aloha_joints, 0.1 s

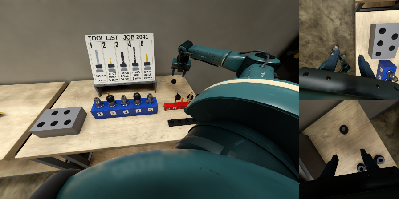R joints 58 84 -61 84 -108 75 55, 440 -613 948, 20 -26 -94, -80 -60 -1, 61. L joints 92 49 -79 92 -88 103 -97, 493 266 1052, 0 0 -100, 64 -77 0, 50. Torso joints 405. Base. Head -40 46. Camera 91 -52 1334, 53 -45 -72, -64 -76 0
[1.611, 0.863, -1.375, 1.612, -1.536, 1.796, -1.688, 0.45, 1.016, 1.465, -1.069, 1.465, -1.891, 1.307, 0.964, 0.56, 0.405, 0.000, 0.000, 0.000, -0.700, 0.798]

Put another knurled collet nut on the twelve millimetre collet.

[1.611, 0.862, -1.375, 1.611, -1.536, 1.797, -1.688, 0.45, 0.992, 1.394, -1.080, 1.322, -1.949, 1.178, 0.855, 0.56, 0.405, 0.000, 0.000, 0.000, -0.699, 0.798]
